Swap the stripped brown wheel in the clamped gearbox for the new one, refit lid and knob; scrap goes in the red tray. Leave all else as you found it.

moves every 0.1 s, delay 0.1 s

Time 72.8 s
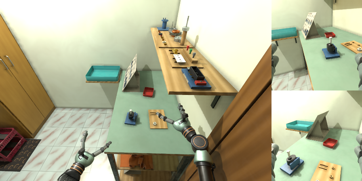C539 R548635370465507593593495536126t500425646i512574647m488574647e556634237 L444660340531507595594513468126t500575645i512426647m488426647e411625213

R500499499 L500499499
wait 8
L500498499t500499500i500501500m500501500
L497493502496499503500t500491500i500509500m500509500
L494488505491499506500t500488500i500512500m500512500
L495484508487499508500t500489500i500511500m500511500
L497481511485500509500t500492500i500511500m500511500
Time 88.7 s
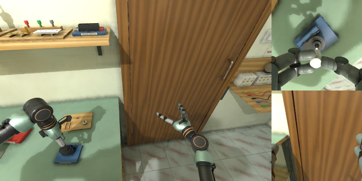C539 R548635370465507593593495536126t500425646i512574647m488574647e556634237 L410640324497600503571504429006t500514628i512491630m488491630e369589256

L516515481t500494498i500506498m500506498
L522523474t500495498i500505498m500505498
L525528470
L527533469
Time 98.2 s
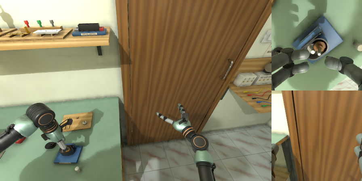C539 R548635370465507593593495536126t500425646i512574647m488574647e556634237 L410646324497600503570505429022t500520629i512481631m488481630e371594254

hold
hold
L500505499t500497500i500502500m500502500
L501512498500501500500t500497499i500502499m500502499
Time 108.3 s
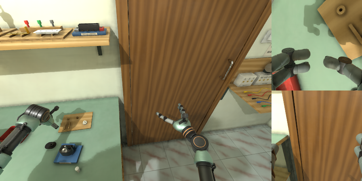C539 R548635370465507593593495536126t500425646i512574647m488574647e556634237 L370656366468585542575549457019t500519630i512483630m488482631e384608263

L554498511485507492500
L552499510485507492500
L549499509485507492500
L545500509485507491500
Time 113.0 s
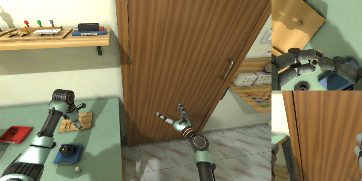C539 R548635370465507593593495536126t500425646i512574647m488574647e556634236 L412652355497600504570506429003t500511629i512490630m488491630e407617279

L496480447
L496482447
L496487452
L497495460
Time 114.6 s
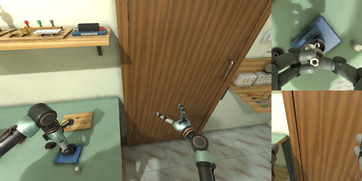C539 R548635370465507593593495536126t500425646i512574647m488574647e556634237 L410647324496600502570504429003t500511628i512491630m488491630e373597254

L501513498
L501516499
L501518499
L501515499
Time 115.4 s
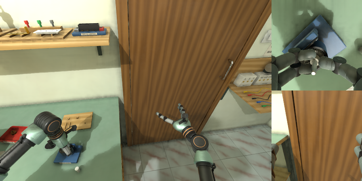C539 R548635370465507593593495536126t500425646i512574647m488574647e556634237 L410658324496600502570504429003t500511628i512491630m488491630e379607251

hold
L501499499t500497499
Lt500500499i500499500m500499500
Lt500506501i500494500m500494500
Lt500510502i500491501m500490501
Li500491501m500491501
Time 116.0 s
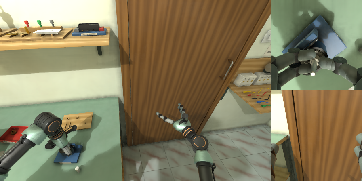C539 R548635370465507593593495536126t500425646i512574647m488574647e556634237 L410658324496600502570504429005t500512628i512489630m488489630e379607251

Lt500509502
Lt500507502i500497500
hold
L500499499
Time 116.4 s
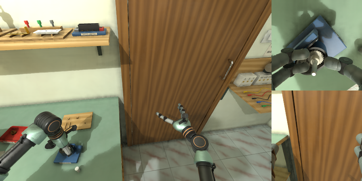C539 R548635370465507593593495536126t500425646i512574647m488574647e556634237 L410658324496600502570504429022t500520629i512481631m488481631e379607251

L500490498
L500480498
L500473499t500499500
L497473501t500497499
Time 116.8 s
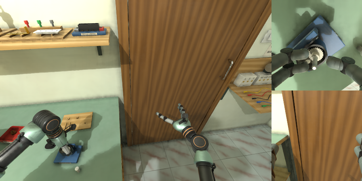C539 R548635370465507593593495536126t500425646i512574647m488574647e556634237 L410654324496600502570504429025t500523630i512481631m488481631e377603252

L483484506
L468496512
L458508515
L455514516
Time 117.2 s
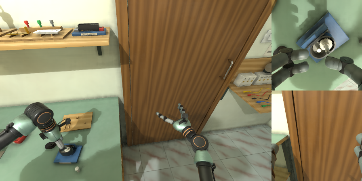C539 R548635370465507593593495536126t500425646i512574647m488574647e556634237 L403648327496600502570504429023t500521630i512480631m488481631e369591255

L456518516501500499500
L459520516
L467519512
L476517509
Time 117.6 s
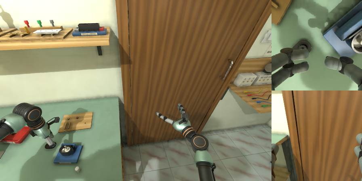C539 R548635370465507593593495536126t500425646i512574647m488574647e557634237 L384655334498600502570503429023t500521629i512480631m488481631e369590255

L488510504
hold
hold
hold
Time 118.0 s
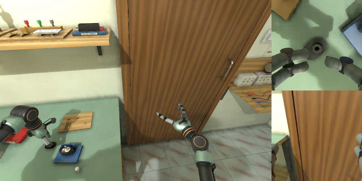C539 R548635370465507593593495536126t500425646i512574647m488574647e557634236 L378660337497600503570504429023t500521629i512480631m488481631e372594256

L501507499
L501516499
L501522499
L501522499
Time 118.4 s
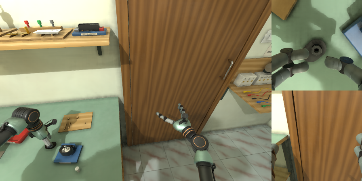C539 R548635370465507593593495536126t500425646i512574647m488574647e556634237 L378664337497600503570504429023t500521629i512480631m488481631e373597256

L501518499501500501500
L501512499
L501506499
hold
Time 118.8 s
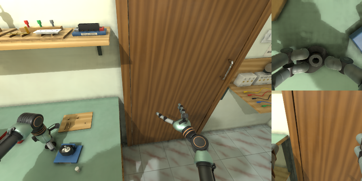C539 R548635370465507593593495536126t500425646i512574647m488574647e556634237 L378672337497600503570505429023t500521629i512480631m488481631e378603256

hold
Lt500497500i500504500m500505499
Lt500496500i500505500
Li500505500m500505500
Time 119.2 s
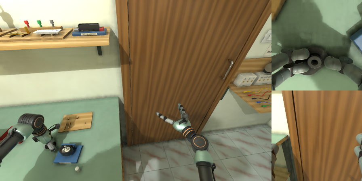C539 R548635370465507593593495536126t500425646i512574647m488574647e556634237 L378673337496600503570505429020t500519629i512482631m488482631e378603256

Lt500497500i500505500m500499500
Lt500497500i500505500m500499500
Lt500501500i500500499m500501499
L501497498t500500499i500502498m500504499
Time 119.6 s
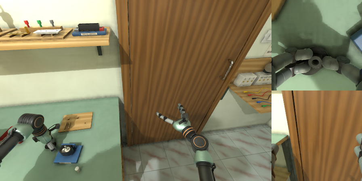C539 R548635370465507593593495536126t500425646i512574647m488574647e556634237 L378673337496600503570505429014t500516629i512486631m488483631e378603256

L505487497t500499499i500503498m500505499
L511474495i500502499
L522465491t500497499i500503499
L531462486500501500500
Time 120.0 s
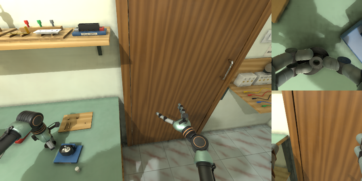C539 R548635370465507593593495536126t500425646i512574647m488574647e557634236 L381666336496600504570505429013t500517629i512487630m488486631e375600255

L538462484500502500500t500496498m500503499
L539465484i500503499
L541467483499501499500t500496498i500504498m500504498
L541472483499502499500t500496498
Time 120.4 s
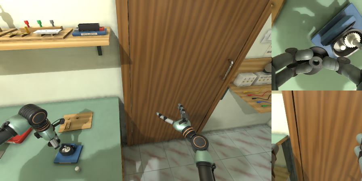C539 R548635370465507593593495536126t500425646i512574647m488574647e556634237 L397651330496600504569506428013t500516629i512487631m488486631e368589254

L535485486t500495498m500505498
L526497489
L515501493
L505500497
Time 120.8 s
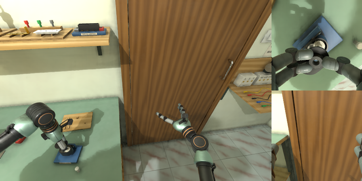C539 R548635370465507593593495536126t500425646i512574647m488574647e556634237 L410646324497600504568505426012t500516628i512487631m488486631e371594254

hold
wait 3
L501499498
L501500498
hold
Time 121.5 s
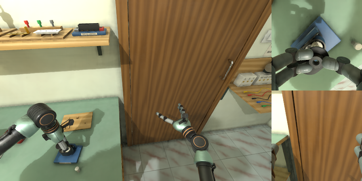C539 R548635370465507593593495536126t500425646i512574647m488574647e556634237 L410646324497600503568505426012t500516629i512487631m488486631e372596254

hold
hold
L500500499500503500500t500497499
L499501500500506500500
L499503500i500504499m500504498
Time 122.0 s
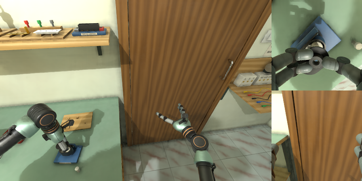C539 R548635370465507593593495536126t500425646i512574647m488574647e556634237 L410647324497600503565504425012t500516629i512487630m488486631e372596254

L500504500t500499500i500502499m500503498
L501505499
L501506499
L501509498i500502499
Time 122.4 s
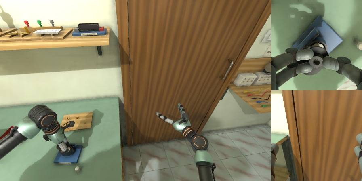C539 R548635370465507593593495536126t500425646i512574647m488574647e556634237 L410649325497600503564504423013t500517629i512487631m488487631e373598253

L501512498
L500512499
L500511499
L501507499
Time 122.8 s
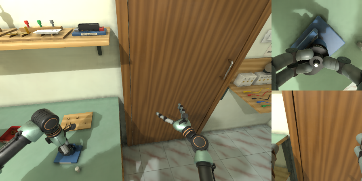C539 R548635370465507593593495536126t500425646i512574647m488574647e556634237 L410654325497600503564504423013t500517629i512487631m488487631e376602252

L501504499
L501505499
L501506499
L501505499
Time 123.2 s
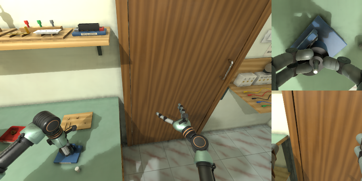C539 R548635370465507593593495536126t500425646i512574647m488574647e556634237 L410657325497600503564504423013t500517629i512487631m488486630e378605251

L500507499
Lt500498500
L501505499t500497500i500503499
L501502499
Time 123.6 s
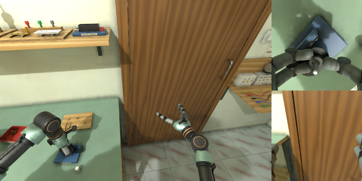C539 R548635370465507593593495536126t500425646i512574647m488574647e556634238 L409658325497600504563505423013t500517628i512487630m488486630e378606251

L501499499
L501496499
L501493499
Lm500503499
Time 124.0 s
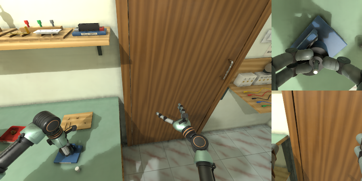C539 R548635370465507593593495536126t500425646i512574647m488574647e557634237 L410657324497600503564504423013t500517629i512487630m488486630e378605251

hold
L501497499
Lm500504498
Lm500503499
Lt500499500i500501500m500501500
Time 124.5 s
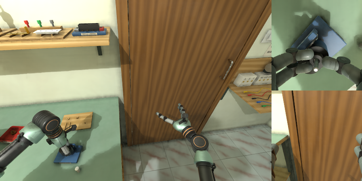C539 R548635370465507593593495536126t500425646i512574647m488574647e556634237 L410656325497600503564504423013t500517630i512487631m488486631e377604251

Lt500501500i500499500m500499500
Lt500503500i500497500m500497500
Lt500504500i500496500m500496500
Lt500504500i500495500m500495500
Lt500502500i500495500
hold
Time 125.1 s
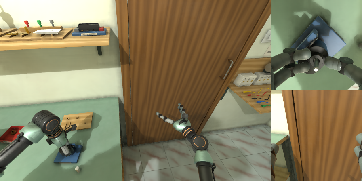C539 R548635370465507593593495536126t500425646i512574647m488574647e556634237 L410656325497600503564505423021t500521630i512483630m488482631e377604251

hold
hold
L500497499
L500489499
L501480498
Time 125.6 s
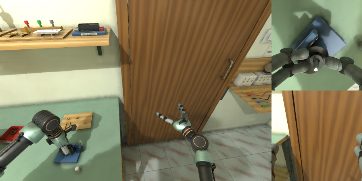C539 R548635370465507593593495536126t500425646i512574647m488574647e556634237 L410656325497600503564504423024t500521630i512480631m488480631e377604251

L504477494
L509480489500499500500
L519491478500497500500
L528505468500496500500
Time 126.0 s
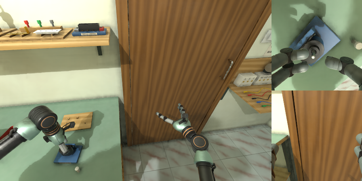C539 R548635370465507593593495536126t500425646i512574647m488574647e556634237 L411648323497600504564505423024t500521630i512480631m488480631e372596253

L531515464500496500500
L528518466500496500500
L523518473499496500500
L517516480
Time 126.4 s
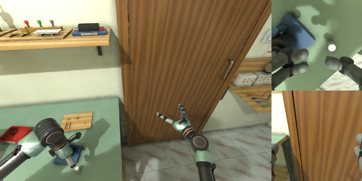C539 R548635370465507593593495536126t500425646i512574647m488574647e556634237 L423653309497600504568505427024t500521630i512480631m488480631e378607244

L509510489500499500500
hold
hold
hold
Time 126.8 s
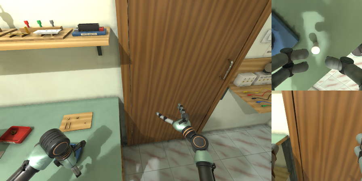C539 R548635370465507593593495536126t500425646i512574647m488574647e556634237 L428657304497600503570505429024t500521630i512480631m488480631e387615237

hold
L500512500
L500524501
L500526500
